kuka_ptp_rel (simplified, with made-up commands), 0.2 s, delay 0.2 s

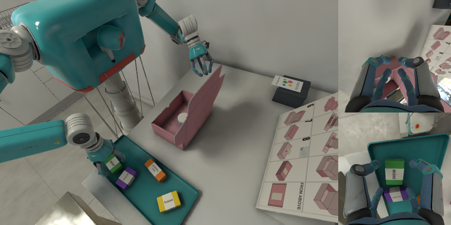R joints 50 73 -73 124 70 -72 28, 339 -316 50, 0 0 -100, 81 59 0, 83, tips 0 -48 123, 49 0 123, 0 48 123, -49 0 123. L joints 19 36 -19 129 33 -92 -92, 443 228 135, 55 -20 -81, 65 72 26, 26, tips 0 20 123, 20 0 123, 0 -20 123, -20 0 123. Torso joints 499. Base. Camera 720 -349 605, -45 47 -76, 80 59 -11

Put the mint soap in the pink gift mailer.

R: PTP_REL {A1 -0.99, A2 -0.71, A3 -0.53, A4 -0.56, A5 -1.40, A6 0.65, A7 0.51}
R: GRIP(82.9)
